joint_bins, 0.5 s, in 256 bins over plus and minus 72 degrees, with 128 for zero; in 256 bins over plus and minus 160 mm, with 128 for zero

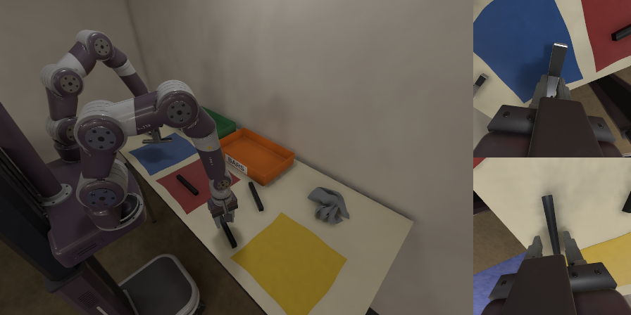R joints 22 19 50 100 1 10 -96, 337 -302 58, 0 0 -100, 96 -29 0, 44. L joints 13 20 29 110 0 21 -53, 380 264 134, 0 0 -100, -63 -77 0, 21. Torso joints 806. Base. Camera 41 -716 760, 52 59 -62, 73 -68 -3

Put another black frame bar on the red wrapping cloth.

130 136 130 123 128 124 128 112 128 128 128 128 128 128 128 32 128 128 128 128
